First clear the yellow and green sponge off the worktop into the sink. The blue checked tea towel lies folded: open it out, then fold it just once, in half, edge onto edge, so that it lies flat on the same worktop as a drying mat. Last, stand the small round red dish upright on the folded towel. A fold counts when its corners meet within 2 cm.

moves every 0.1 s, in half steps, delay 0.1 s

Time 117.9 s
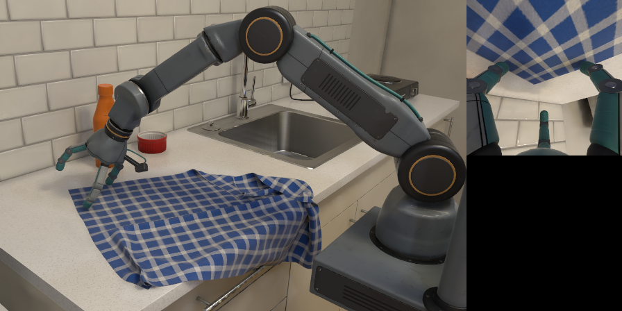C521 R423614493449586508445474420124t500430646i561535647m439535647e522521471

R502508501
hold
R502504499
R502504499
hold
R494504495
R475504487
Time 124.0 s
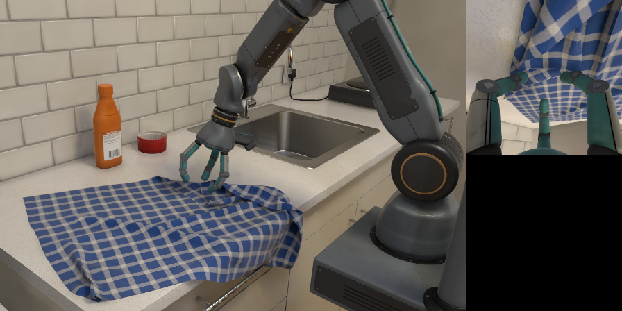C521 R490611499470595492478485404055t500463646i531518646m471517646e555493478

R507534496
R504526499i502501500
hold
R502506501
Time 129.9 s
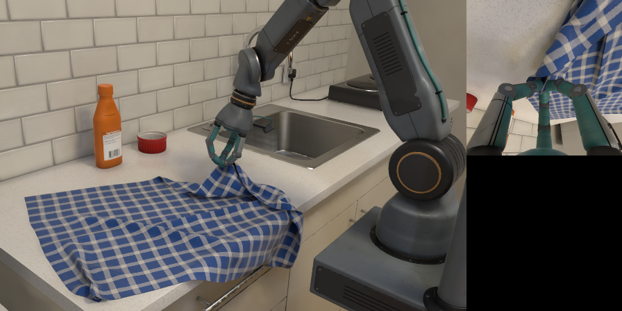C521 R502602514470595495467484407002t500489644i509505644m494503642e564489480

R544484591501528498500
R542494592501528498500
R538504593502526499500
R535512596502524499500
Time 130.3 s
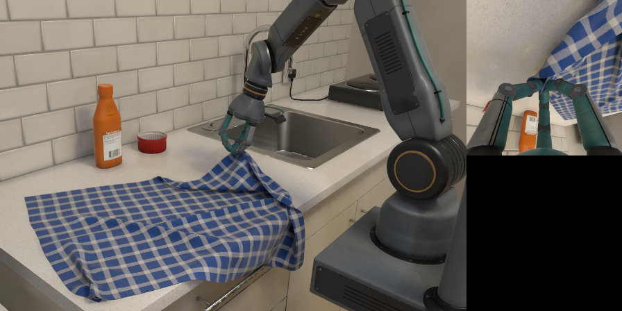C521 R510600529471596500452485414002t500490644i508505644m494503642e569489485

R533518595502524499500
R527522596502524499500
R518522595502526499500
R504524597502528499500
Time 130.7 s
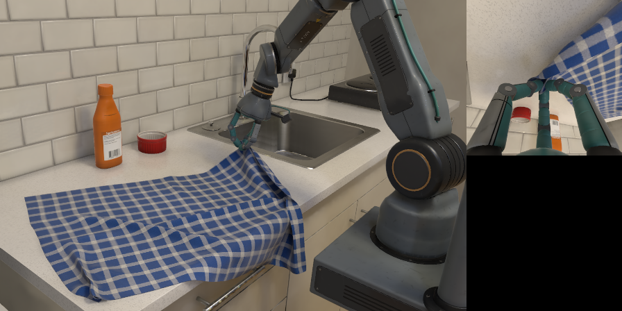C521 R515603546471596504440485421002t500490644i508505644m494503642e569492493

R491526595502530501500
R476528593502532501500
R464526588503532503500
R454524583501532504500t500508496
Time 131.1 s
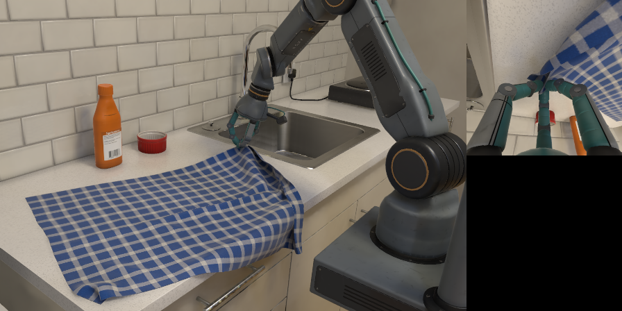C521 R513608562472596510427486433001t500490644i508505644m494503642e566499503

R445522575503532503500
R438518566503532503500
R432514558504532505500
R428510553502532506500
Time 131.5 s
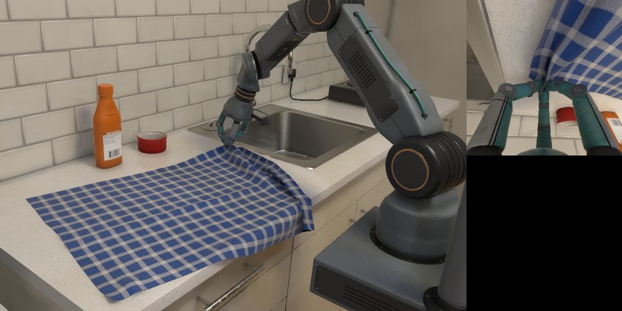C521 R502612576473595516415485449001t500490644i508505644m494503642e558511512

R430510546502530506500
R452506533503520503500
hold
hold
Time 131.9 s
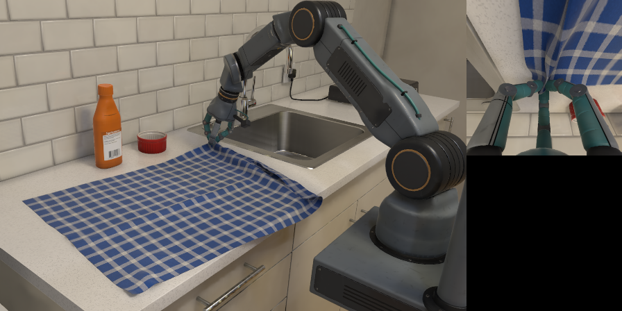C521 R493614583474594520409483461001t500490644i508505644m494503642e553518514

hold
hold
hold
hold
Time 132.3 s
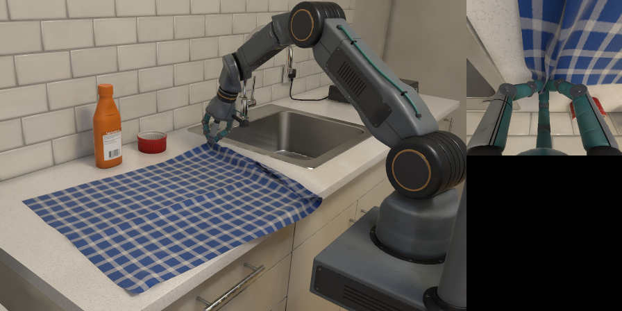C521 R493614583474594521409483461001t500490644i508505644m494503642e552518514

hold
hold
hold
R484500509
R465502517
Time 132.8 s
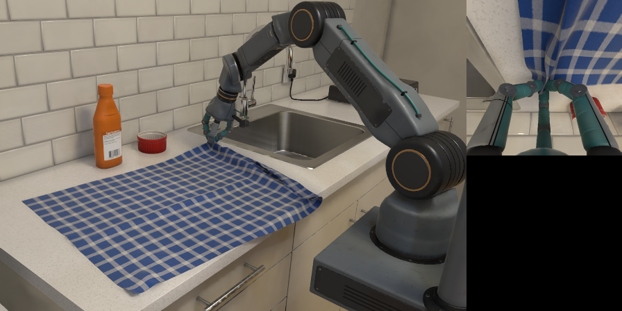C521 R493614583474594521409483461001t500490644i508505644m494503642e552518514

R451506525
R449506526
R449506526
R453508524
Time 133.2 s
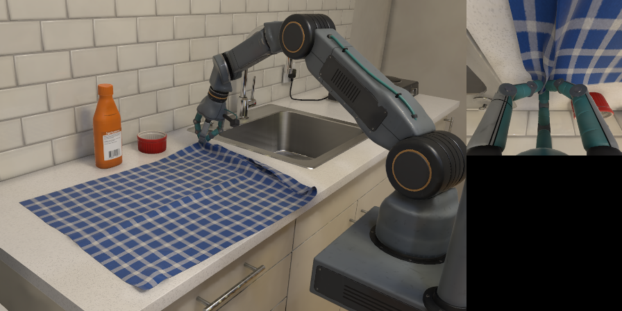C521 R484615588474594521409484461001t500490644i508505644m494503642e547528518

R465514517
R484522509
R495516506t500505498i493495496m504498498
R502508506t500496501i502501500m495504502
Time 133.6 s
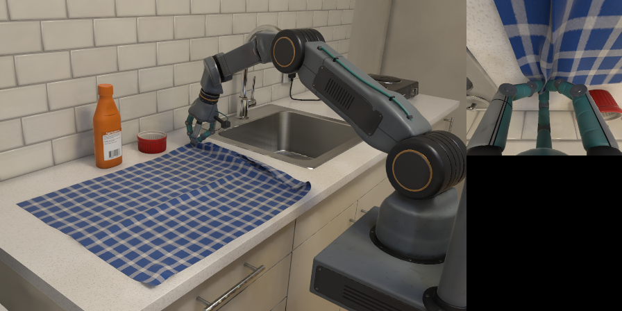C521 R480618590474594521409484461001t500490644i508505644m494503642e544534519

R502502508t500491502i509504502m489507504
R504500507t500490502i510505502m488508504
R504498507t500488502i512506503m489507503
R504498507t500488502i508504501
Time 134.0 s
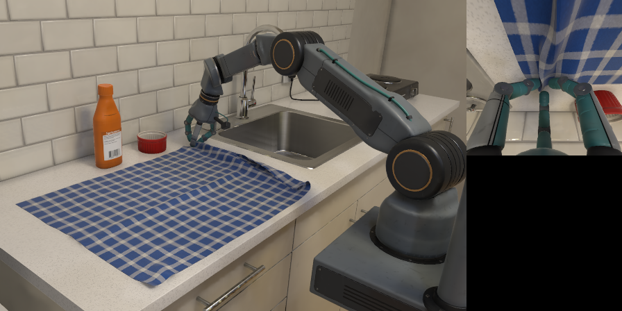C521 R480618591474594521409483461020t500482645i516509646m484509646e544535520

R502498508t500487502i508504501m495503501
R502500508t500487501i509504500m495502500
R502500508t500488501i508504500m496502500
R504502507t500488501i509505500m495503500
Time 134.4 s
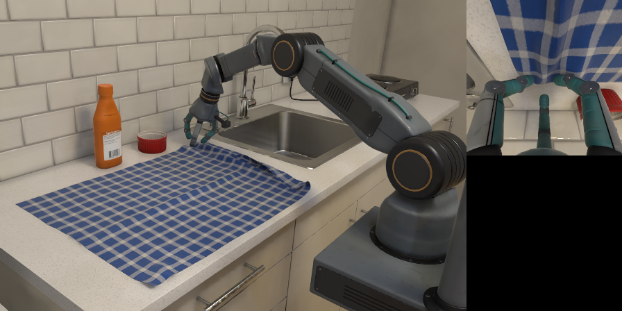C521 R480617593474594521409484461041t500470646i525514646m477513647e544536521

R504502507t500490501i508504500
R504502507t500490501i508504501m495503500
R502502508t500491501
R502502508t500490501i508504501m495503500
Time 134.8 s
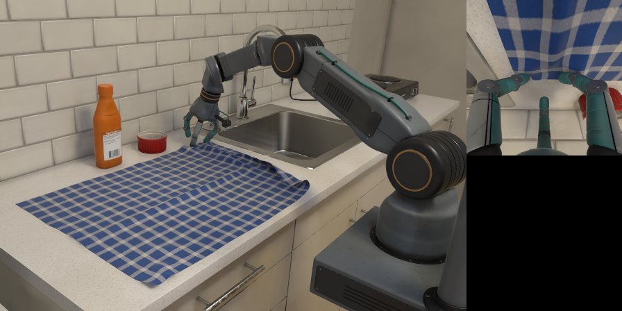C521 R480617594474594521409484461053t500464646i531517646m472516647e545537521

R502502508
R502502508t500489501i509506500m495503500
R502502508i508506500
R502502508t500492500i508506500m497502499
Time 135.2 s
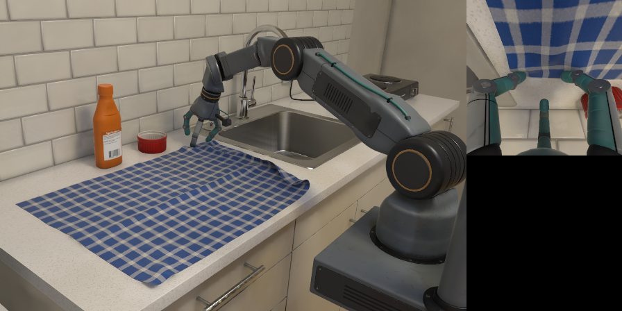C521 R480617595474594521409484461064t500457646i535519646m467519647e545539522

R504502505
R504502505t500496500i503503500m502498499
Rt500506500i493496500m509495499
Rt500513499i485492498m515491497
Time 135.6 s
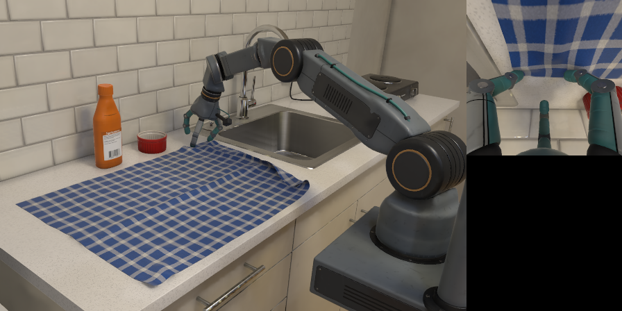C521 R481617596474594521409484461069t500454646i538522646m466519646e545540523

Rt500515498i482489496m517491495
Rt500512498m512493496
Rt500493502i510505503m486508503
Rt500490502i514508504
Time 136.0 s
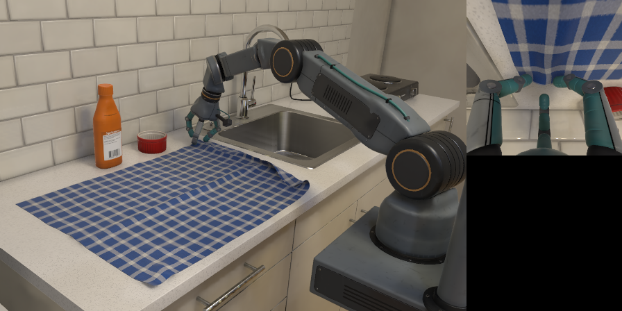C521 R481618597474594521409483461038t500468645i523513643m480511643e545540523

hold
Rt500494501
R502488499t500495501i505503501
R502462499t500495501i505503501
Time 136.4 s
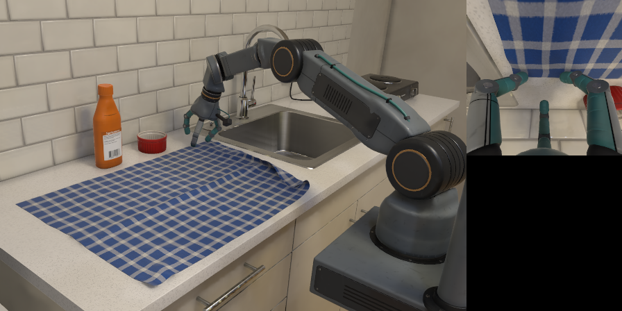C521 R481617597474594521409483461063t500460646i533519646m465520647e545540523

R503436497i504503501
R512418490t500501500i500501500
R527416479497500497500
R553424459495502489500
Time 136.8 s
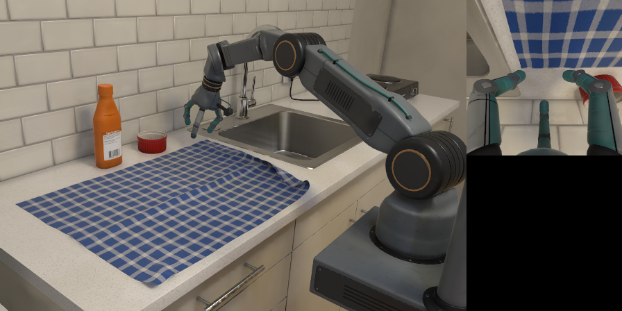C521 R482606595474594521409484461067t500458647i536521647m465520647e547533521

R576434442493502483500i499499500
R591444429492502479500
R599450425489502478500
R600454424489502478500
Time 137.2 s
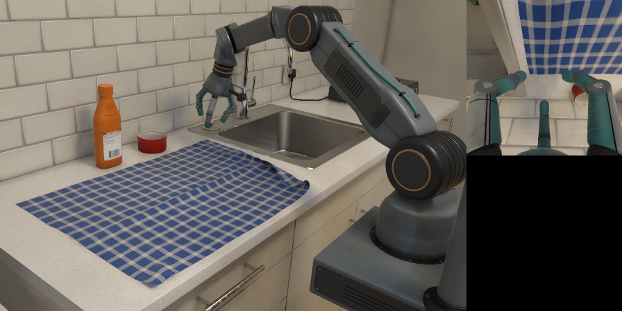C521 R494597586482597518408490463066t500459647i536521647m465520647e551521516

R600454424489502476500
R600454424489500476500
R600454424489500476500
R600456424489502478500
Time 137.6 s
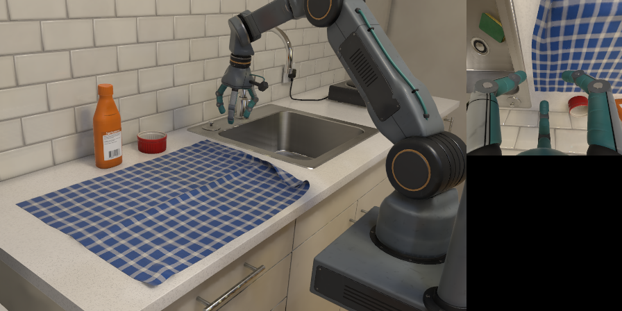C521 R513588572496599511407500464066t500459647i535520647m465520647e561503504

R588460432490502480500
R558474456
R527488479
hold
